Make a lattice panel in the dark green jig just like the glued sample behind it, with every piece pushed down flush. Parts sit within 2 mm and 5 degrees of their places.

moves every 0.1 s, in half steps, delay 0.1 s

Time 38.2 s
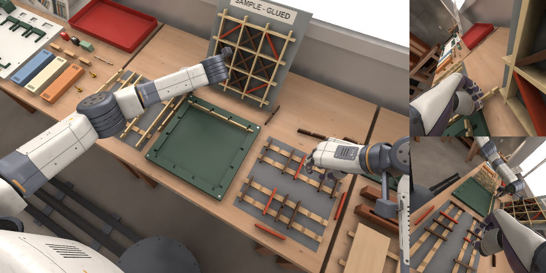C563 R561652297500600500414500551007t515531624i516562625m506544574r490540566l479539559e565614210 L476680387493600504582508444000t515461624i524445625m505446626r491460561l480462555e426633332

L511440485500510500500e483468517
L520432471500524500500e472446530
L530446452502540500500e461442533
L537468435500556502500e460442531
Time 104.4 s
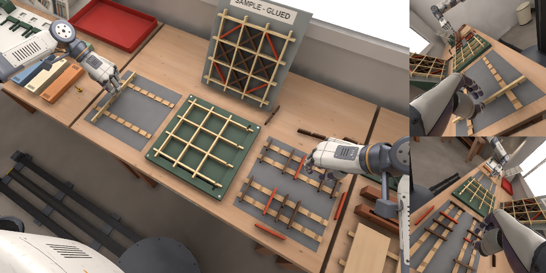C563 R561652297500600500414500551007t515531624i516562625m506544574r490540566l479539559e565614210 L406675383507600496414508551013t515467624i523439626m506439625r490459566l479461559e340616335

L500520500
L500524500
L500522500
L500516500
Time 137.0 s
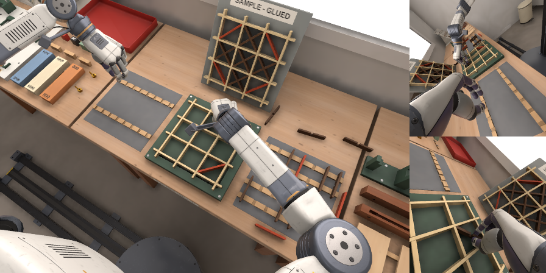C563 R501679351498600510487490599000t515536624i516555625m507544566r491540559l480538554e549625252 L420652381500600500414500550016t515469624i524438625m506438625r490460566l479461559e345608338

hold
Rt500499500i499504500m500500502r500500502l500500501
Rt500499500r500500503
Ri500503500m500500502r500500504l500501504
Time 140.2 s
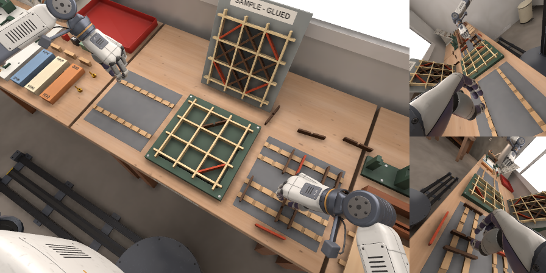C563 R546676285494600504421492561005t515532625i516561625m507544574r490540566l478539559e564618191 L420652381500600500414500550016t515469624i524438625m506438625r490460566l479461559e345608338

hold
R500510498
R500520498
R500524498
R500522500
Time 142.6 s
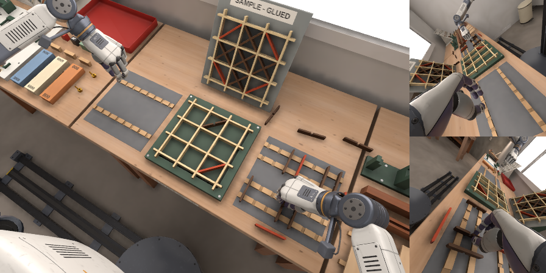C563 R546681285494600504421492561000t515539624i517555625m507544569r490540562l479540555e564620191 L420652381500600500414500550016t515469624i524438625m506438625r490460566l479461559e345608338

Rm500500497l501499499
hold
hold
Rl501499500
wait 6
R500496500
R500492500
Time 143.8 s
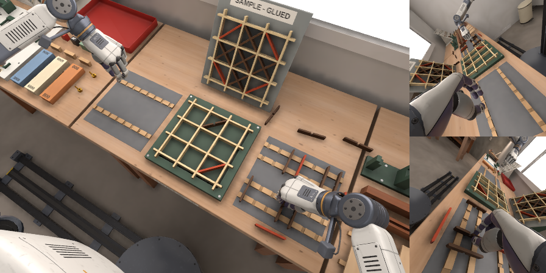C563 R546681285494600504421492561000t515539624i517555625m507544566r490540559l479538554e564620191 L420652381500600500414500550016t515469624i524438625m506438625r490460566l479461559e345608338

R500478500
R496464502
R485448515500506502500
R472444530500516502500
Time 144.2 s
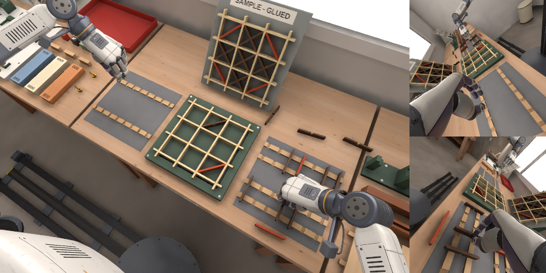C563 R545674286493600504422492562000t515539624i517555625m507544566r490540559l479538554e564618191 L420652381500600500414500550016t515469624i524438625m506438625r490460566l479461559e345608338

R454458547500526502500e504484520
R443476558502534500500e504488528
R435492565502540500500
R433498567502540502500
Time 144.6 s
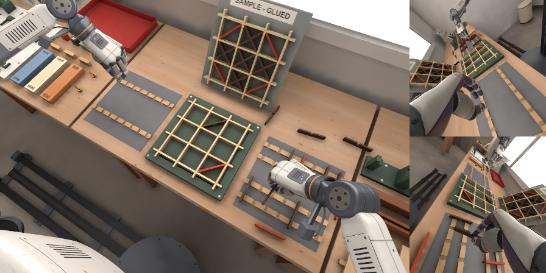C563 R535668297494600506437492577000t515539624i517555625m507544566r490540559l479538554e565617196 L420652381500600500414500550016t515469624i524438625m506438625r490460566l479461559e345608338

R435500565502540502500
R435500565504540500500
R433500567504540500500
R433500565504540500500
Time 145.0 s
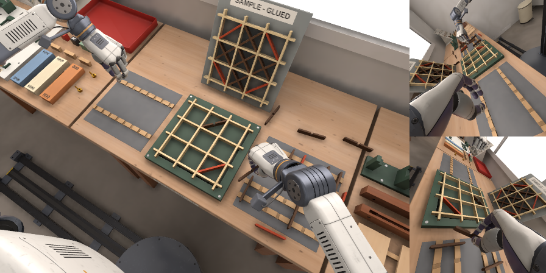C563 R523668310495599509459490591000t515539624i517555625m507544566r490540559l479538554e565617208 L420652381500600500414500550016t515469624i524438625m506438625r490460566l479461559e345608338

R437500561502538500500
R441504558502536500500
R450508552504530500500e483516571
R459514543504524500500
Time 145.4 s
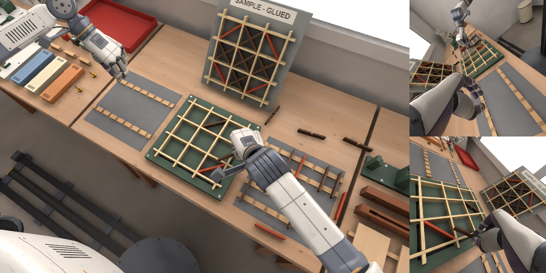C563 R511669322497599511482489598000t515539624i517555625m507544566r490540559l479538554e563620223 L420652381500600500414500550016t515469624i524438625m506438625r490460566l479461559e345608338

R472518530502514500500
R481520519
R491518509500502500500
R498512504
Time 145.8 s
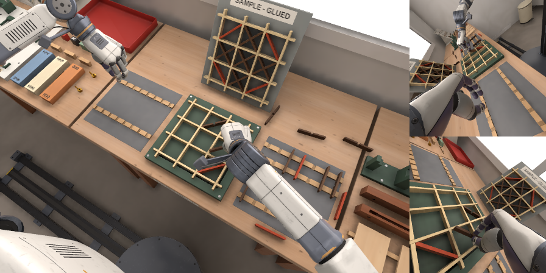C563 R507673327498599512488488599000t515539624i517555625m507544566r490540559l479538554e560623230 L420652381500600500414500550016t515469624i524438625m506438625r490460566l479461559e345608338

R502506500
hold
hold
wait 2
R498498500499500492500
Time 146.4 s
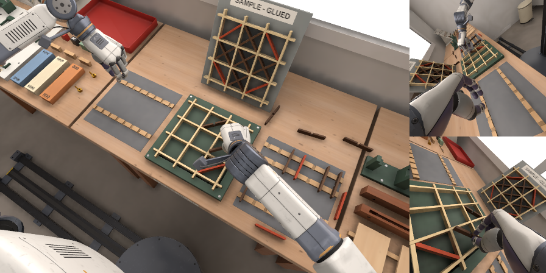C563 R507673327498599512488488599000t515539624i517555625m507544566r490540559l479538554e560624230 L420652381500600500414500550016t515469624i524438625m506438625r490460566l479461559e345608338

R498498500497500486500
R496500500
R498502500
R500506500500500498500
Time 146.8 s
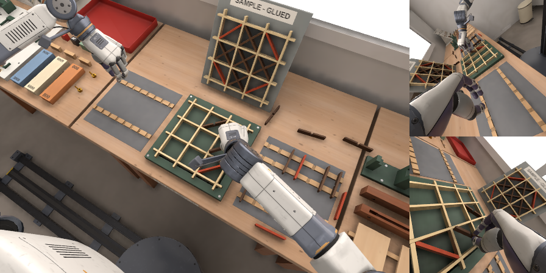C563 R507673327504599511487490599000t515539624i517555625m507544566r490540559l479538554e560623232 L419652381500600500413500550016t515469624i524438625m506438625r490460566l479461559e345608338

R500506500
R498506498
R496504498
R498506500
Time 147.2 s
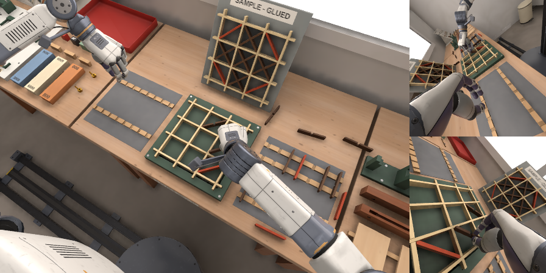C563 R507674326505599511487490599000t515539624i517555625m507544566r490540559l479538554e559624232 L420652381500600500414500550016t515469624i524438625m506438625r490460566l479461559e345608338

R500508500
R502508500498500504500
R504506500497500508500
hold
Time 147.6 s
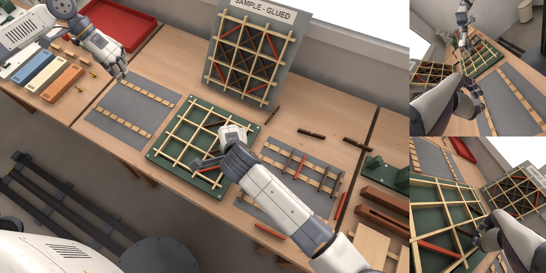C563 R507676326503599510488491599000t515539624i517555625m507544566r490540559l479538554e559624232 L420652381500600500414500550016t515469624i524438625m506438625r490460566l479461559e345608338

R502502500
hold
hold
hold
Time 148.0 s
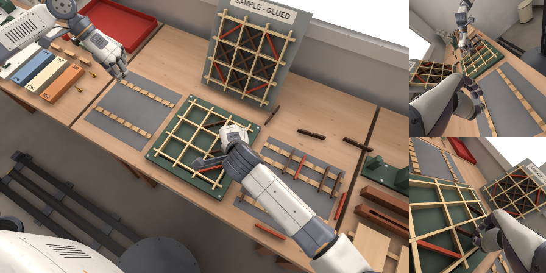C563 R507676326502600510488491599000t515539624i517555625m507544566r490540559l479538554e560624231 L420652381500600500414500550016t515469624i524438625m506438625r490460566l479461559e345608338

R502506500500500504500
R502510500497500508500
R502514500
R500512500
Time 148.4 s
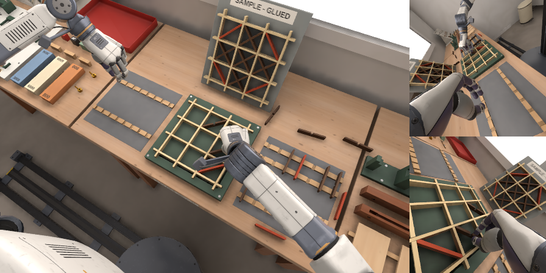C563 R507678326498600509488491599000t515539624i517555625m507544566r490540559l479538554e560625231 L420652381500600500414500550016t515469624i524438625m506438625r490460566l479461559e345608338

hold
hold
hold
Rt501507498i501493498l500500501
Rt500502499i500498499l500500501
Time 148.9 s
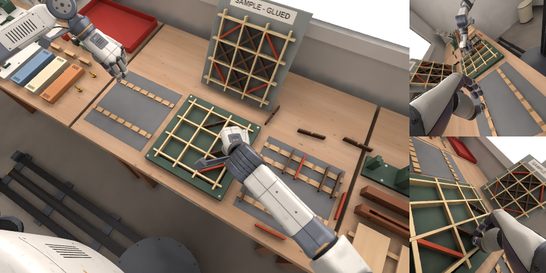C563 R507679326498600509488491599000t515539624i517555625m507544566r490540559l479538554e560626231 L420652381500600500414500550016t515469624i524438625m506438625r490460566l479461559e345608338

Rt500499500i500501500l501500500
Rt500497500i500503500l500500499
Rt500496500i500504500
hold
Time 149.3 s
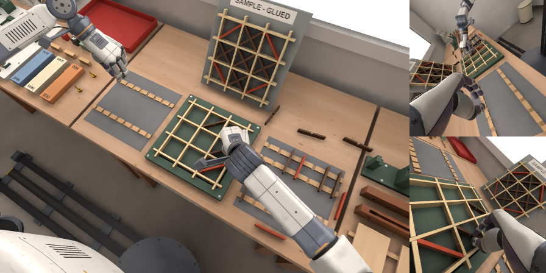C563 R507679326498600509488491599000t515537624i516558625m507544566r490540559l479538554e560626231 L420652381500600500414500550016t515469624i524438625m506438625r490460566l479461559e345608338

Rt500497500m500500502r500500502l501500502
Rt500498500i499501500m500500505l500501503
Ri499501500l500500502
R500498500t500499500m499500505r500500502l500500502
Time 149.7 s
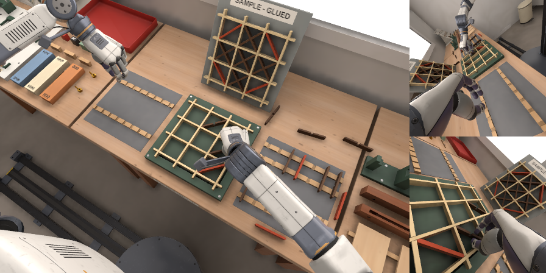C563 R507679326498600509488491599004t515533624i516560625m507544569r490540561l479538556e560626231 L420652381500600500414500550016t515469624i524438625m506438625r490460566l479461559e345608338

R500492500m499499503r500500502l501500502
R502476498m500500502r500500502
R507462490500494500500m500500502r500500502
R518458471500476500500r500500502l500500501
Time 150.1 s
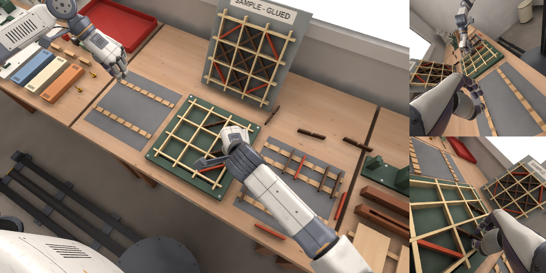C563 R507676326498600509488491599004t515533624i516561625m506543573r490540563l479538558e560624230 L420652381500600500414500550016t515469624i524438625m506438625r490460566l479461559e345608338

R528464450498456500500r500500502l500500501e525454442
R539476435498442500500
R544486427498436500500l500501501
R546498427500438502500
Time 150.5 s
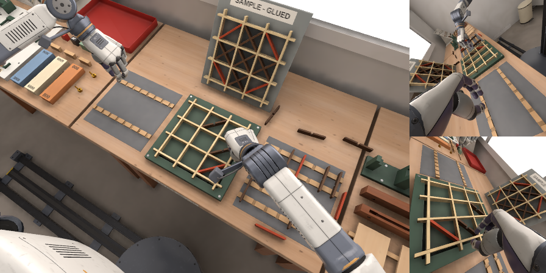C563 R513670316497600507459492591004t515533624i516561625m506543574r490540565l479538559e564617217 L420652381500600500414501550016t515469624i524438625m506438625r490460566l479461559e345608338

R543504431500440502500
R537512439498448502500
R528516450498456500500
R519524465498470500500
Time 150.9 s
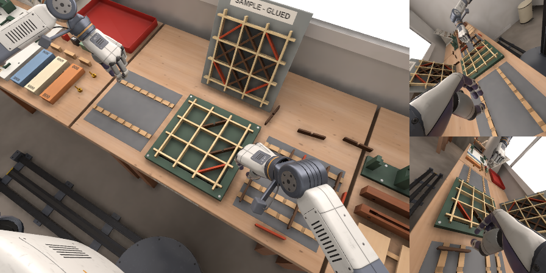C563 R520671303494600505428492569004t515533624i516561625m506543574r490540565l479539560e565618207 L420652381500600500413500550016t515469624i524438625m506438625r490460566l479461559e345608338

R511526481500482500500
R507522490
R502514496
R500508498
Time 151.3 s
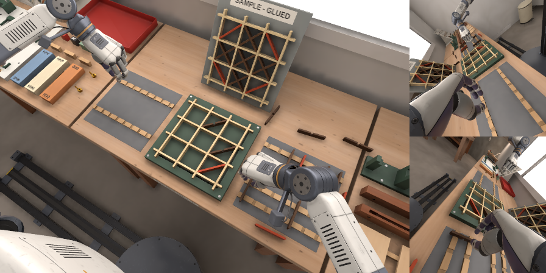C563 R522675299493600504421492561004t515533624i516561625m506543574r490540565l479539560e565620206 L420652381500600500413500550016t515469624i524438625m506438625r490460566l479461559e345608338

hold
R500500500
hold
hold
R500510500
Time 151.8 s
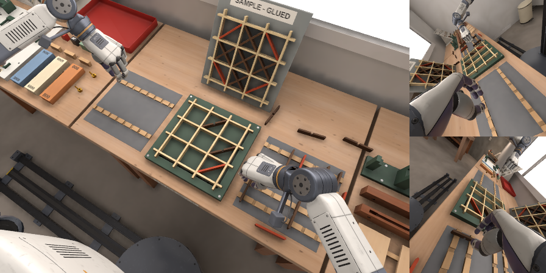C563 R522675299494600504421492561004t515533624i516561625m506543574r490540565l479539560e565620206 L420652381500600500414500550016t515469624i524438625m506438625r490460566l479461559e345608338

R500520500500498500500
R500526500
R500522500
R500516500
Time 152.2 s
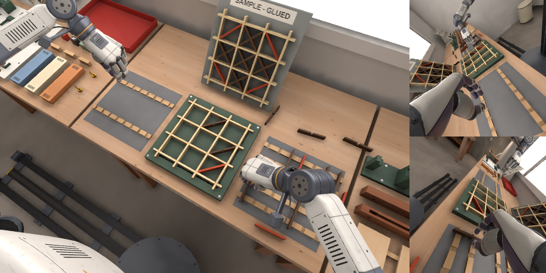C563 R522679299493600504421492560004t515533624i516561625m506543574r490540565l479539560e565622206 L420652381500600500414500550016t515469624i524438625m506438625r490460566l479461559e345608338

R500510500
hold
hold
hold
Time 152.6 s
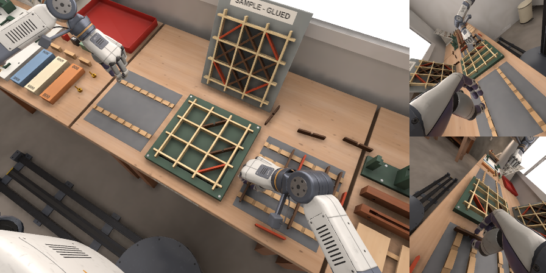C563 R522681299494600504421492560004t515533624i516561625m506543574r490540565l479539560e564622206 L420652381500600500414500550016t515469624i524438625m506438625r490460566l479461559e345608338

Rt500504500i500496500
hold
Rt500504500i500495500
Rt500504500i500495500
Rt500504500i500495500
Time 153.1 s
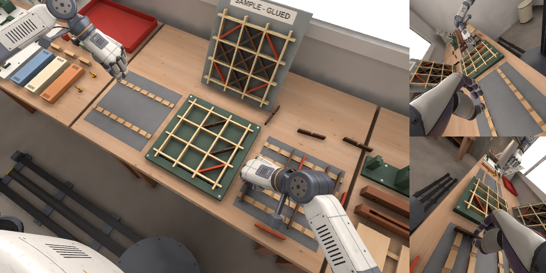C563 R522681299494600504421492560000t515537624i516556626m506543574r490540565l479539560e564622206 L420652381500600500414500550016t515469624i524438625m506438625r490460566l479461559e345608338

Rt500499500i500497500
Rt501504499i501495498
R500502500t501508497i501491496m500500497r500501498l500500497
Rt502512496i502491496r500500497l501500497
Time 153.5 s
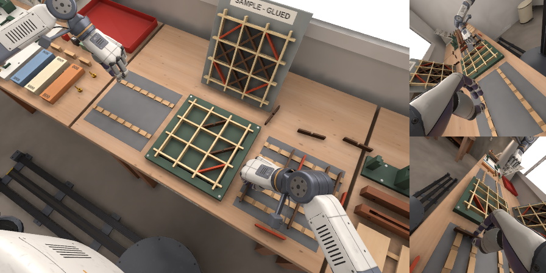C563 R522681299494600504421492560000t515537624i516554625m506543574r490540565l478539559e564622206 L420652381500600500414500550016t515469624i524438625m506438625r490460566l479461559e345608338

Rt501511496m500500497
Rt501511497i502490497m500500497r500500497l501501498
Rt501510497m500500497r500500497l501501498
Ri501489496m500500497l500500498
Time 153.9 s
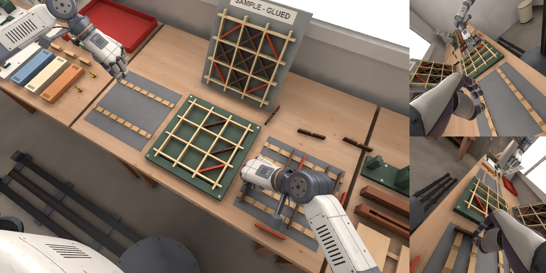C563 R522681299494600504421492560000t515539624i517555626m506543569r490540561l479540556e564622206 L420652381500600500414500550016t515469624i524438625m506438625r490460566l479461559e345608338

Rm500500497r500500497l500500498
Rl501499499
hold
hold
Rl501499500
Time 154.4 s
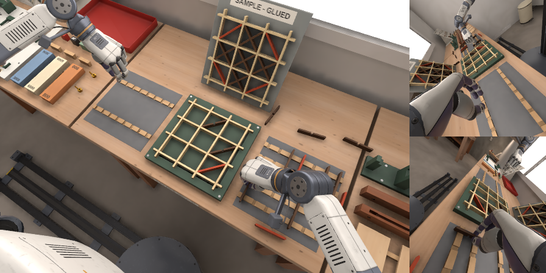C563 R522681299494600504421492560000t515538624i516554625m506544567r491540559l480539554e564622206 L420652381500600500414500550016t515469624i524438625m506438625r490460566l479461559e345608338

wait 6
R500496500
R500490500
R500474502
R498460506500498500500e501482508
R489448517500488500500e500482528
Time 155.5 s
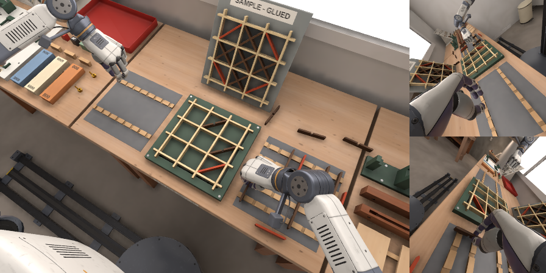C563 R522678299494600504421492560000t515538624i516554625m506544567r491540559l480539554e565621207 L420652381500600500414500550016t515469624i524438625m506438625r490460566l479461559e345608338

R480448531498474500500e498482552
R471462544498464500500
R466476552498460500500
R464490555500458498500
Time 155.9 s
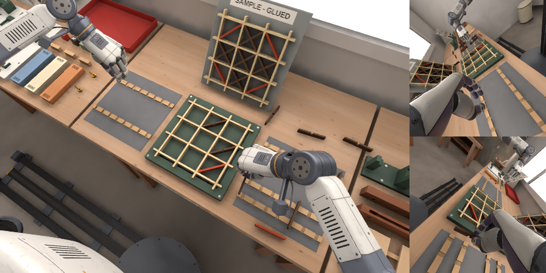C563 R518669305493600502411493545000t515538624i516554625m506544567r491540559l480539554e563619220 L420652381500600500414500550016t515469624i524438625m506438625r490460566l479461559e345608338

R464496555500458498500
R464500553500458498500
R464502555500460498500
R464502553500460498500
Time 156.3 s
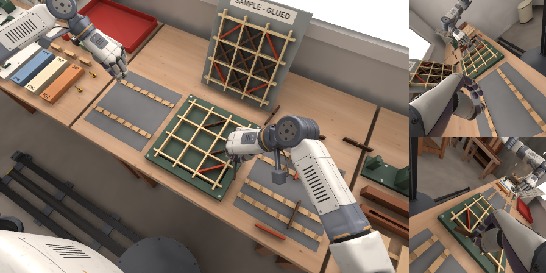C563 R511668316494600500402494518000t515538624i516554625m506544567r491540559l480539554e557621239 L420652381500600500414500550016t515469624i524438625m506438625r490460566l479461559e345608338

R466504552500462498500
R471508544500466498500e452496573
R475512536500472500500
R482516529500482500500
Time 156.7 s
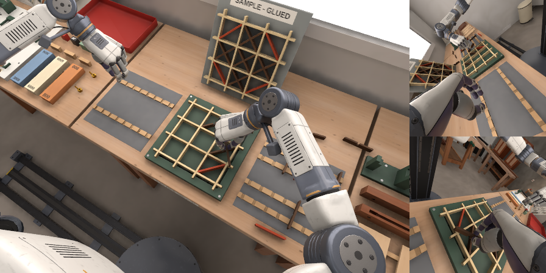C563 R505669326495600499400495493000t515538624i516554625m506544567r491540559l480539554e548621254 L420652381500600500414500550016t515469624i524438625m506438625r490460566l479461559e345608338

R486520521502490500500
R493518514502496498500
R498514506
hold
